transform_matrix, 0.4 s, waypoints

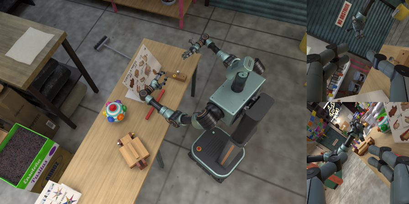R 589 -173 305, 1 100 0, 67 -1 -74, 35, tips 0 -27 145, 12 26 147, -12 25 147. L 593 64 302, 0 -100 0, -41 0 -91, 30, tips 0 24 145, 12 -23 146, -12 -23 147. Base. Camera -180 741 1845, 39 -26 -88, -71 -70 -11
right matrix: 0.744 0.668 0.012 0.589 -0.010 -0.008 1.000 -0.173 0.668 -0.744 0.001 0.305; gripper: 0.035; thumb: 0.000 -0.027 0.145; index: 0.012 0.026 0.147; middle: -0.012 0.025 0.147
left matrix: -0.912 -0.410 -0.004 0.593 0.003 0.003 -1.000 0.064 0.410 -0.912 -0.002 0.302; gripper: 0.030; thumb: 0.000 0.024 0.145; index: 0.012 -0.023 0.146; middle: -0.012 -0.023 0.147
base: 0.000 0.000 0.000

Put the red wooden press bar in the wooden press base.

right matrix: 0.744 0.668 0.013 0.589 -0.010 -0.008 1.000 -0.174 0.668 -0.744 0.001 0.305; thumb: 0.000 -0.026 0.145; index: 0.012 0.025 0.147; middle: -0.012 0.026 0.146
left matrix: -0.942 -0.336 -0.001 0.595 -0.025 0.074 -0.997 0.061 0.335 -0.939 -0.078 0.284; gripper: 0.032; thumb: 0.000 0.026 0.145; index: 0.012 -0.024 0.146; middle: -0.012 -0.025 0.146
